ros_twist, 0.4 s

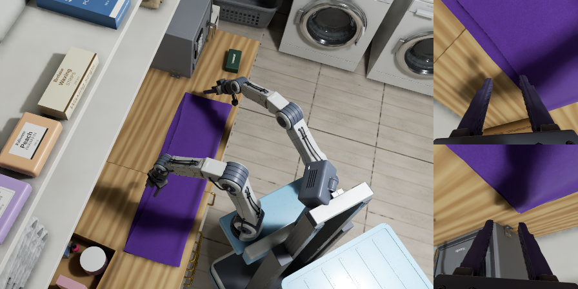R 950 -1 943, 59 25 -77, -17 97 18, 41. L 590 475 972, 9 22 -97, -97 -20 -14, 44. Camera -146 737 2822, 38 -29 -88, -48 -87 8

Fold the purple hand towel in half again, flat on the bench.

right_twist: {linear: {x: -0.057, y: -0.069, z: -0.021}, angular: {x: -0.12, y: 0.16, z: 0.60}}
right_gripper: {position: 0.044}
left_twist: {linear: {x: 0.184, y: -0.191, z: 0.005}, angular: {x: 0.37, y: -0.04, z: -0.84}}
left_gripper: {position: 0.044}
